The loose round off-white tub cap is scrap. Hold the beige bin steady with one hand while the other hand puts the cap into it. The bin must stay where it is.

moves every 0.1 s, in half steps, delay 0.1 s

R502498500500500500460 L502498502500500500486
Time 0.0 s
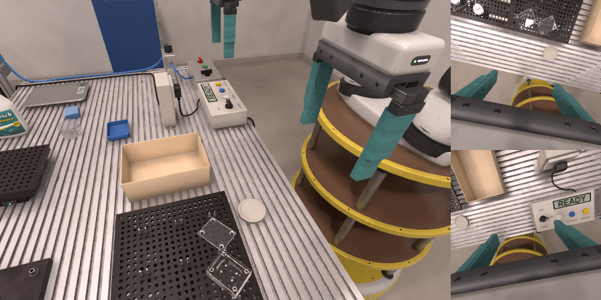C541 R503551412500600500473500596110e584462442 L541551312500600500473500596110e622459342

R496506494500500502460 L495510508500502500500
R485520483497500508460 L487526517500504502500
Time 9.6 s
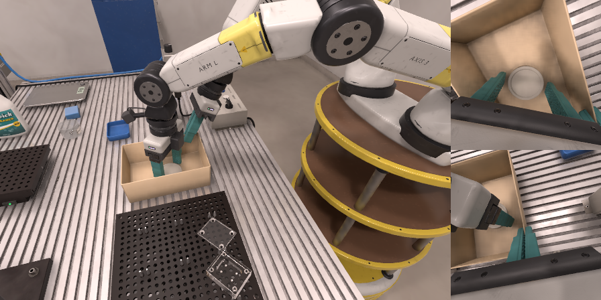C541 R476609387457589485472503596003e559481420 L466621365495600502533500594080e552521356

L512454497
L518434495
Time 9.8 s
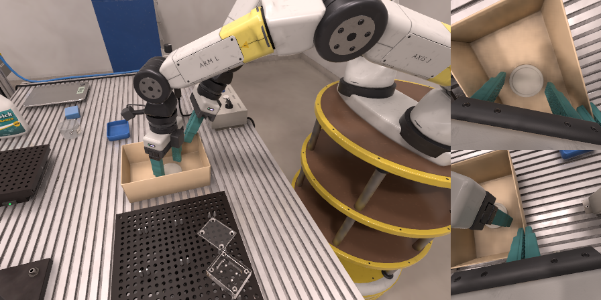C541 R476609387457589485472503596003e559481420 L467617365495600502533500594080e553520356

R502500500500500502533 L521418492
L523410492
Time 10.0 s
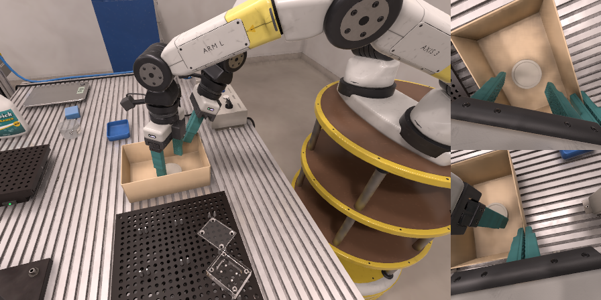C541 R476609387457589485472503596003e559481420 L469609364495600502533500594080e555514355

L531408486
R502500500500500500500 L542412477
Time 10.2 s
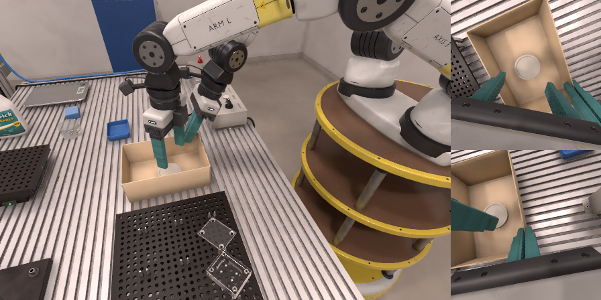C541 R476609387456589485472503596003e560481419 L471599363495600502533500594080e558507355

L549424470
L551442468
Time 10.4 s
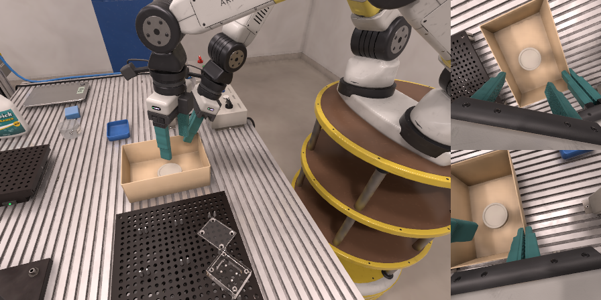C541 R476609387457589485472503596003e559481420 L476590360494600502533500594080e563499353

L547460470
L536474479
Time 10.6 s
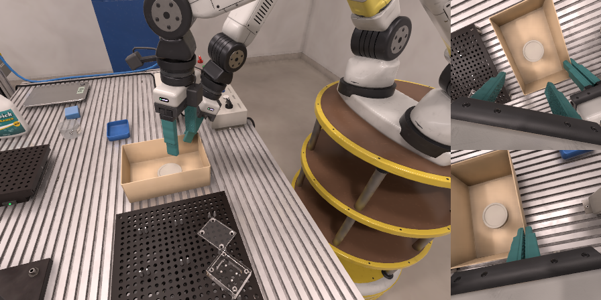C541 R476609387457589485472503596011e559481420 L481584356495600502533500594080e569492350

R504490500 L523484486
R508468501
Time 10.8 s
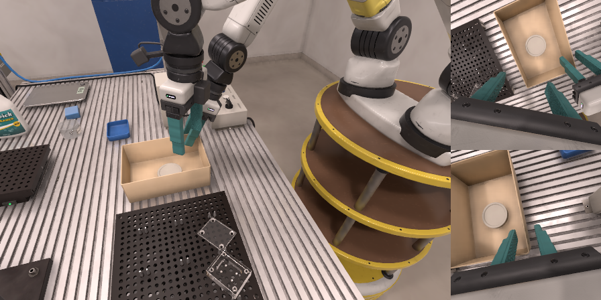C541 R477609387457589485472503596036e559481419 L484582354495600502533500594080e572488348

R514444503
R520422506
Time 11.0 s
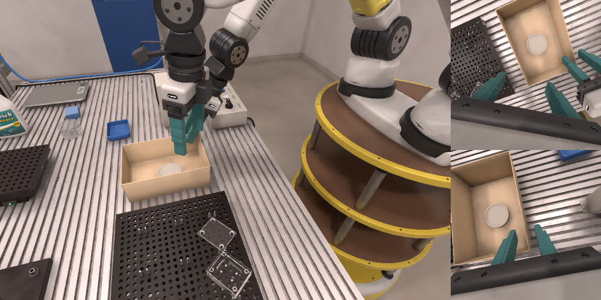C541 R477605387456589485472503596036e561479420 L485582353495600502533500594080e573488348

R524416506
R520426506
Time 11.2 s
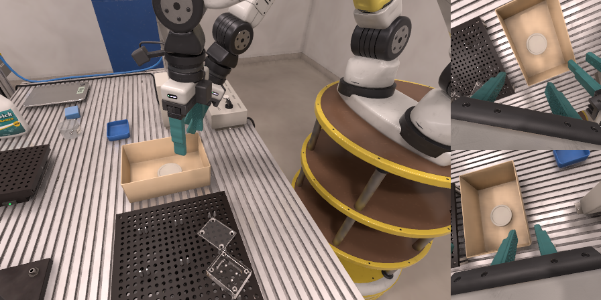C541 R480596388456588485471503596036e566475423 L485582354495600502533500594080e573488348

R514448505 L502498500
R508474503
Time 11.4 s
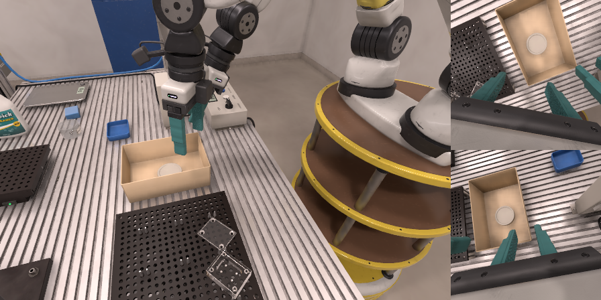C541 R481588388456588485472503596036e571470426 L485582354495600502533500594080e573488348

hold
hold
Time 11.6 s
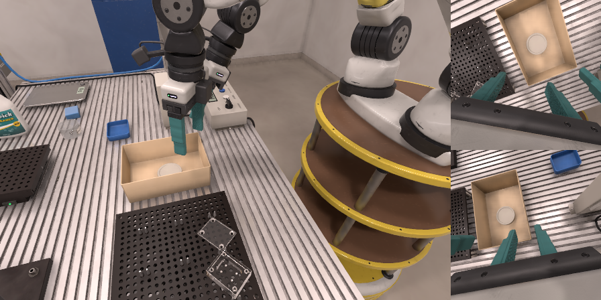C541 R482587389456589485472503596036e573469428 L485582354495600502533500594080e573488348

hold
hold
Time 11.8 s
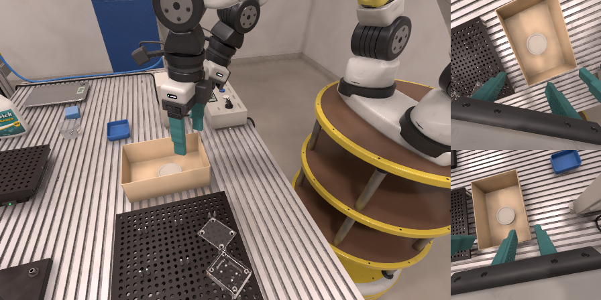C541 R482587389456589485472503596036e573469428 L485582354495600502533500594080e573488348

hold
hold
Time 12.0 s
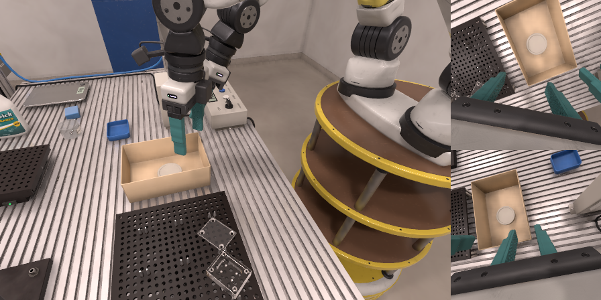C541 R482587389456589485472503596036e573469428 L485582354495600502533500594080e573488348

hold
hold
